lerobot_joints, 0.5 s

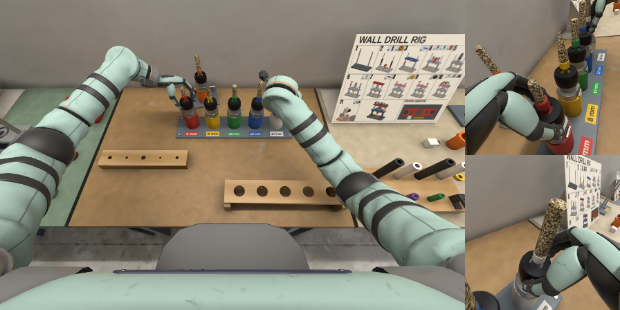R joints 39 17 -28 95 33 -126 154, 571 -173 924, 45 16 -88, 34 -94 0, 39, tips 11 11 104, 20 63 105, 4 62 105. L joints 55 39 -36 62 117 -78 3, 577 157 924, -31 -35 -88, -75 67 0, 39, tips 13 -11 105, 21 -61 105, 5 -63 106. Torso joints 286. Base. Head 0 56. Camera 105 -1 1396, 49 0 -87, 0 -100 0
{"right_j1.pos": 39.5, "right_j2.pos": 17.4, "right_j3.pos": -28.2, "right_j4.pos": 95.4, "right_j5.pos": 33.3, "right_j6.pos": -126.4, "right_j7.pos": 153.9, "right_grip.pos": 48, "right_thumb_x.pos": 11.5, "right_thumb_y.pos": 11.3, "right_thumb_z.pos": 104.4, "right_index_x.pos": 19.7, "right_index_y.pos": 63.3, "right_index_z.pos": 105.3, "right_middle_x.pos": 4.5, "right_middle_y.pos": 62.3, "right_middle_z.pos": 105.5, "left_j1.pos": 54.7, "left_j2.pos": 39.1, "left_j3.pos": -36.1, "left_j4.pos": 62.2, "left_j5.pos": 117.0, "left_j6.pos": -78.1, "left_j7.pos": 3.4, "left_grip.pos": 48, "left_thumb_x.pos": 13.4, "left_thumb_y.pos": -10.7, "left_thumb_z.pos": 104.5, "left_index_x.pos": 20.7, "left_index_y.pos": -61.2, "left_index_z.pos": 105.5, "left_middle_x.pos": 5.4, "left_middle_y.pos": -62.7, "left_middle_z.pos": 105.7, "t1.pos": 285.5, "forward.pos": 0.0, "left.pos": 0.0, "turn_left.pos": 0.0, "pan.pos": 0.0, "tilt.pos": 56.1}

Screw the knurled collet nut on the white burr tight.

{"right_j1.pos": 38.2, "right_j2.pos": 36.7, "right_j3.pos": -32.9, "right_j4.pos": 101.9, "right_j5.pos": 43.5, "right_j6.pos": -89.6, "right_j7.pos": 116.0, "right_grip.pos": 64, "right_thumb_x.pos": 11.9, "right_thumb_y.pos": 5.3, "right_thumb_z.pos": 104.4, "right_index_x.pos": 19.6, "right_index_y.pos": 70.6, "right_index_z.pos": 105.3, "right_middle_x.pos": 4.9, "right_middle_y.pos": 70.6, "right_middle_z.pos": 105.6, "left_j1.pos": 46.5, "left_j2.pos": 48.2, "left_j3.pos": -41.3, "left_j4.pos": 90.1, "left_j5.pos": 75.1, "left_j6.pos": -57.4, "left_j7.pos": 60.5, "left_grip.pos": 63, "left_thumb_x.pos": 13.4, "left_thumb_y.pos": -4.2, "left_thumb_z.pos": 104.5, "left_index_x.pos": 20.3, "left_index_y.pos": -70.2, "left_index_z.pos": 105.5, "left_middle_x.pos": 5.4, "left_middle_y.pos": -70.8, "left_middle_z.pos": 105.8, "t1.pos": 285.7, "forward.pos": 0.1, "left.pos": 0.0, "turn_left.pos": 0.0, "pan.pos": 0.0, "tilt.pos": 56.1}
